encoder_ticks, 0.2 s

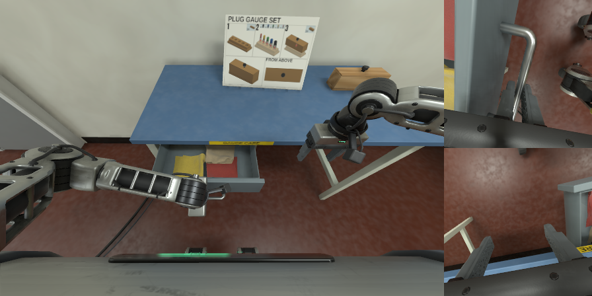R joints 83 71 -96 123 -99 81 -127, 354 -287 937, 1 -1 -100, 1 100 -1, 80. L joints 52 29 -105 119 30 -82 11, 279 70 775, 24 0 -97, -97 1 -24, 12. Torso joints 457. Base. Head 0 54. Camera 112 0 1320, 58 0 -81, 0 -100 0
2997,2859,951,3444,919,2965,604,80,2642,2380,849,3402,2393,1113,2169,12,457,0,0,2048,2047,2667

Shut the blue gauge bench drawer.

2997,2859,951,3443,919,2965,604,80,2651,2380,851,3381,2376,1128,2154,0,457,0,0,2048,2045,2666
